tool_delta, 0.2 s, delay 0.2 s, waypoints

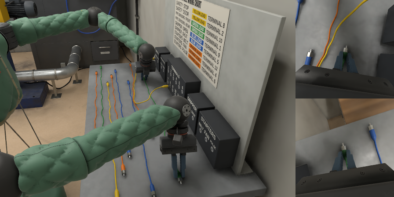R 102 584 519, 5 90 -43, -99 0 -11, 13. L -21 584 1238, -8 91 42, 98 0 19, 13. Base. Camera 600, 0 51 86, 100 0 0

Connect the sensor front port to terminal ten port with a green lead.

R503499477504499491488 L501501495496500508487 B500500501
